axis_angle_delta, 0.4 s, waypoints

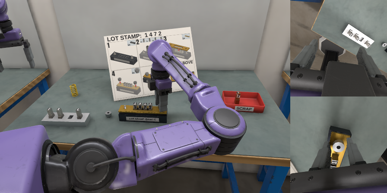R 408 -496 67, 0 1 -100, -100 -3 0, 38. L 557 -6 249, 0 0 -100, 0 -100 0, 94. Camera -242 -290 519, 84 -19 -52, -25 -97 -5

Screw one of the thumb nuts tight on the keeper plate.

right position: 0.1 0.0 -0.1; rotation: -0.85 -0.49 -0.20 0.3; gripper: 3.5
left position: 0.0 0.0 0.0
